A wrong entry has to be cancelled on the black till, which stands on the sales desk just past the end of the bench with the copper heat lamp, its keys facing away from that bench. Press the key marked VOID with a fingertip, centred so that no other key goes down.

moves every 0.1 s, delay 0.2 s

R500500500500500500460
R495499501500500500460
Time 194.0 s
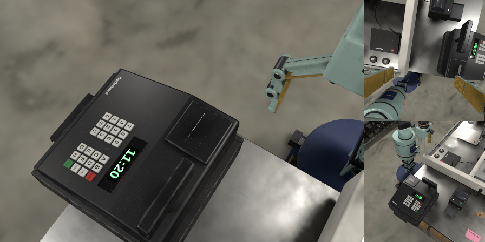C565 R559638310499600500415499552176e652500360

R486498503499500500460
R474499505498500499460
R464500508498501499460
R456501509497501499460
R452501509496501499460
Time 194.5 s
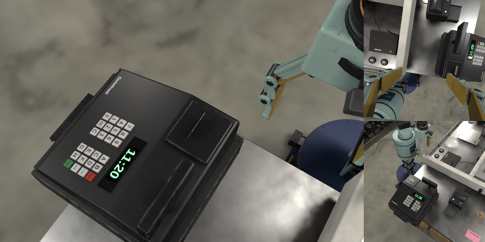C565 R548638312500600497415502552123e645502359

R449503509496501500460
R448506508495501500460
R448507507494501500460
R448509505494501500460
R448510503494501501460
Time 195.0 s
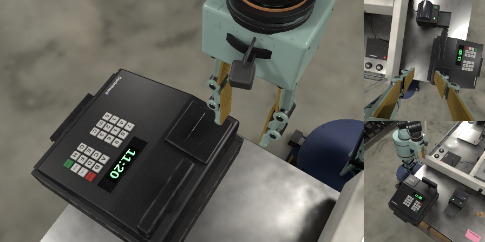C565 R521639317505599488416510553051e621511358

R447512504494502500463
R447513506493502500500
R447515505493501500500
R449516504493502501500
R449519502493502501500
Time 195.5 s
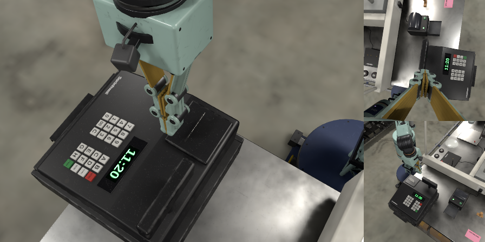C565 R489646319509597476418520553000e594526360

R450524502494502501500
R450528502494502501500
R452531500494502501500
R455534499494501501500
R459538496495501501500
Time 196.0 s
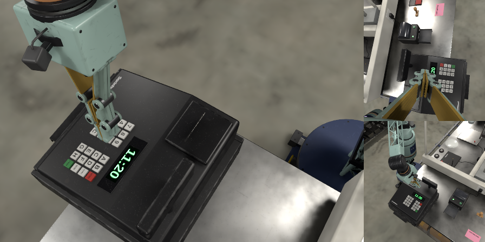C565 R462660320511594467419528552000e568548363

R465540496496502501500
R473541494
R481541494498501502500
R489537493
R495533494
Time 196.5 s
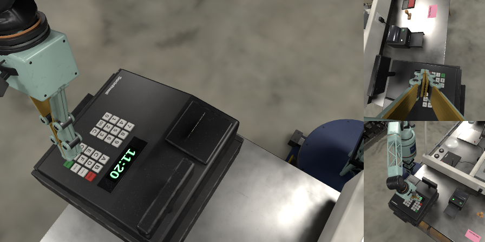C565 R447682318512592462420531551000e550572363

R500525495
R502519497
R502511499
hold
hold
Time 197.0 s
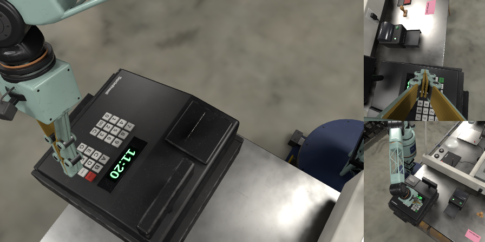C565 R447693316510592462420531552000e548576362

hold
R501501500
R503506499
R506511498
R507514498
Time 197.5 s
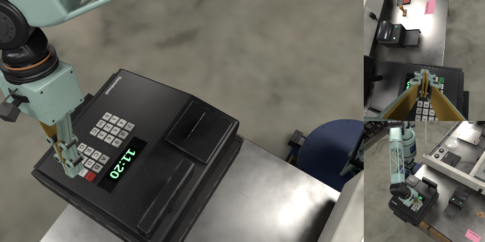C565 R447694316510592462420530552000e548575362

R506513498
R505512498
R504512497
R503511498
R502508499
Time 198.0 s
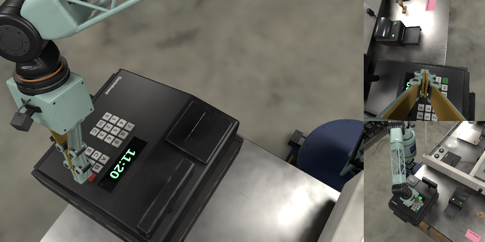C565 R450701315510592462420530552000e548575361

R501506500
R501504500
R501503500
hold
hold
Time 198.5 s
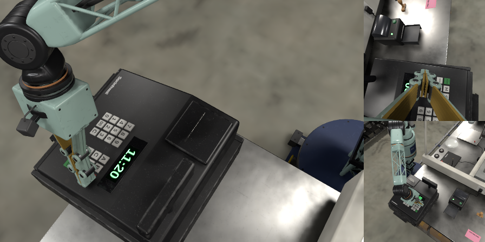C565 R451704315510592462420530552000e548576361

R499495502
R496487503500500500540
R493476505500500500540
R491467506500500500540
R491461507500500500540
R491460507500500500540
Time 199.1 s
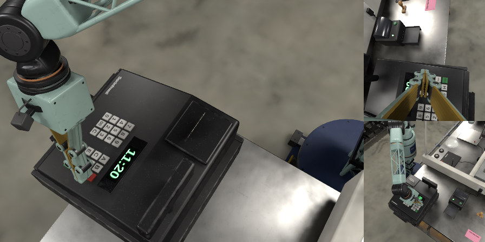C565 R448694317509592462420530552008e549574362

R491461506500500500540
R491463505500500499540
R492470504500500499540
R493481503499499499540
R496490502499499500540
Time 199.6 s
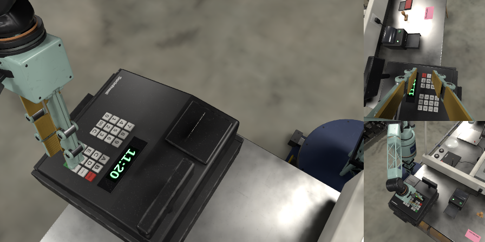C565 R443673320509592463420529553072e550572364

R498498501500500500540
R500501500500500500540
R500501500499500500540
R500500500499500500540
R500500500500500500532
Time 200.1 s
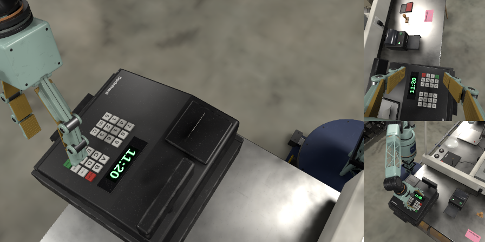C565 R442671321509592462420530552137e550573365

hold
hold
hold
hold
hold
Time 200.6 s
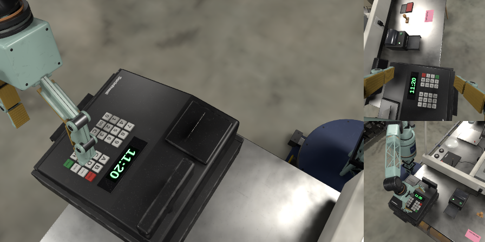C565 R442671321510592462420530552176e550573365

hold
hold
hold
hold
hold
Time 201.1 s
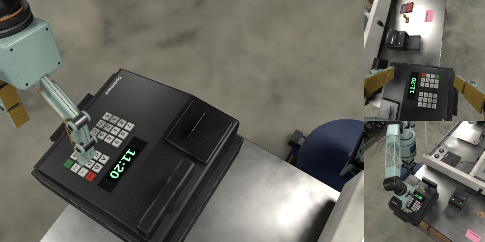C565 R442671321510592462420530552176e550573365

hold
hold
hold
hold
hold
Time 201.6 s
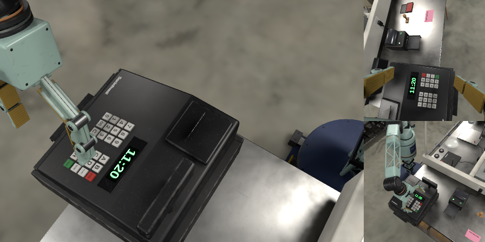C565 R442671321510592462420530552176e550573365

done
